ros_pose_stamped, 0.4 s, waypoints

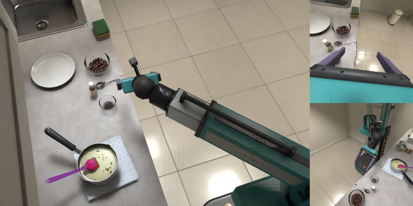R 678 401 128, 68 -4 -73, -6 -100 0, 128. Camera -50 545 1167, 49 -15 -86, -31 -95 -1
pose: {position: {x: 0.6779, y: 0.4008, z: 0.1280}, orientation: {x: 0.930, y: -0.025, z: 0.366, w: 0.012}}
gripper: {position: 0.1280}

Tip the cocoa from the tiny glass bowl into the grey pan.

pose: {position: {x: 0.6362, y: 0.5140, z: 0.0800}, orientation: {x: 0.910, y: 0.199, z: 0.355, w: -0.078}}
